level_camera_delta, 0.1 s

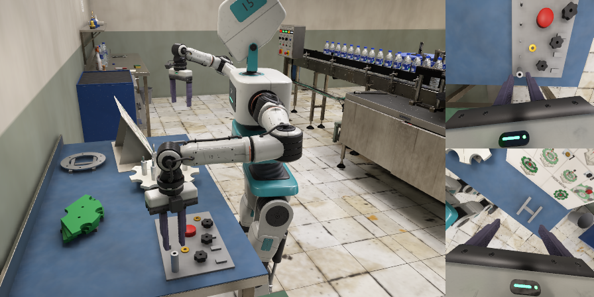R -209 440 1742, 0 100 0, -73 0 69, 108. L -129 595 791, 0 100 1, 90 0 45, 34. Base. Camera 699, 0 37 93, 100 -1 0

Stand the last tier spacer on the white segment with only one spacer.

R500500500 L500503500499500500500 B500500500
